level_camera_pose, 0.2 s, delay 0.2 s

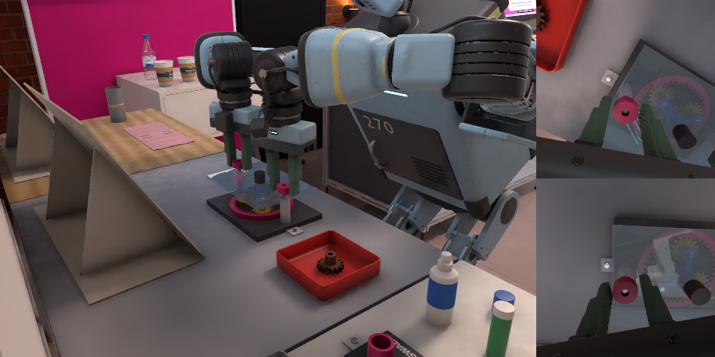R -74 330 895, 0 100 0, 76 0 -65, 34. L 16 328 759, 0 100 0, -76 0 64, 34. Base. Camera 413, -2 38 92, 100 4 0
R482582474500600500576500435034 L504582440500600500424500564034 B500500500

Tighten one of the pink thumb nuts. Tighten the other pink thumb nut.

R482583474500600500587500450014 L504582440500600500413500550013
